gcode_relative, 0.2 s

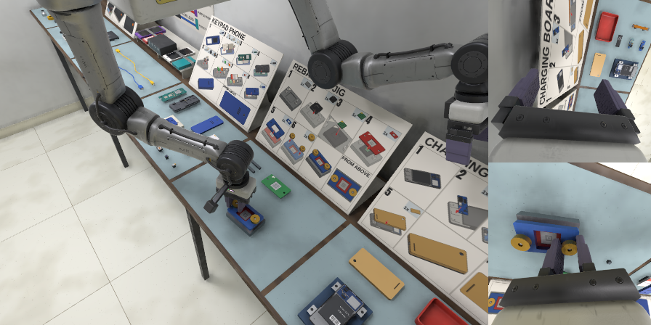R 275 -62 48, 0 0 -100, -90 -44 0, 24. L 617 273 329, 38 0 -93, 0 -100 0, 94. Base. Camera 683 -358 747, -54 43 -73, 62 79 0

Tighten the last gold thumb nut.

T1 G91 G1 X0.0 Y0.0 Z0.0 A0.0 B0.1 C-0.6 S0.3
